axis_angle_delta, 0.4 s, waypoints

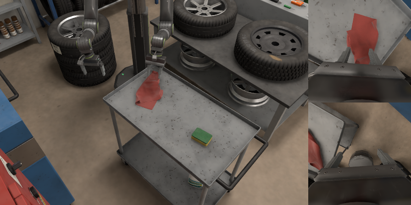R 619 -182 922, 3 8 -100, -15 -99 -9, 110. L 617 175 915, 29 -11 -95, -20 -98 6, 58. Camera 1772 280 2001, -65 -6 -76, -6 100 -3

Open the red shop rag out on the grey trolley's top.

right position: 0.0 0.0 0.0
left position: 4.7 1.4 -4.4; rotation: 0.09 -0.08 -0.99 15.2; gripper: 3.4
